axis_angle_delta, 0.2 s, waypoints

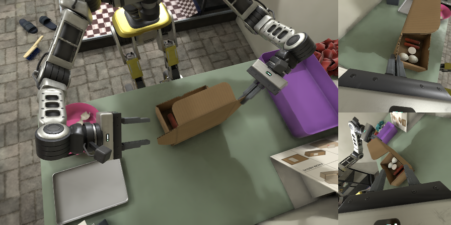R 544 -212 1024, 13 87 -48, 83 -36 -43, 50. L 560 124 976, 23 -73 -65, -97 -18 -13, 2. Base. Camera 674 -220 1498, -30 18 -94, 41 91 4

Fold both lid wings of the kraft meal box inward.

right position: 0.5 0.2 -0.7; rotation: -0.45 -0.77 0.45 18.8
left position: 0.0 0.0 0.0; rotation: -0.89 -0.47 -0.01 0.4; gripper: 0.0
base: 0.0 0.0 0.0
